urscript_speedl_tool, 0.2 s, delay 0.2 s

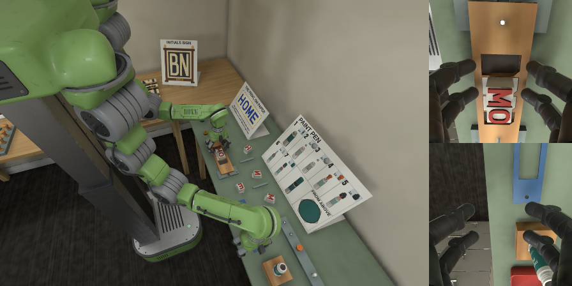R 117 806 179, 0 100 0, 95 0 33, 55, tips 18 -36 147, 18 35 147, -18 35 146, -18 -35 147. L 6 878 674, 0 100 0, 94 0 33, 55, tips 18 36 147, 18 -35 147, -18 -34 146, -18 34 146. Base. Camera 920, -1 78 63, 100 1 0

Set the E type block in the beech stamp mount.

speedl(in_tool([0.000, 0.000, 0.000, 0.00, 0.00, 0.00]), a=5) # right
rq_move(143) # right
set_thumb([0.000, 0.000, 0.000]) # right
set_index([0.000, 0.000, 0.000]) # right
set_middle([0.000, 0.000, 0.000]) # right
set_ring([0.000, 0.000, 0.000]) # right
speedl(in_tool([-0.083, 0.000, -0.099, -0.01, 0.00, -0.51]), a=5) # left
rq_move(145) # left
set_thumb([0.000, 0.000, 0.000]) # left
set_index([0.000, 0.000, 0.000]) # left
set_middle([0.000, 0.000, 0.000]) # left
set_ring([0.000, 0.000, 0.000]) # left
set_base([0.000, 0.000, 0.00])
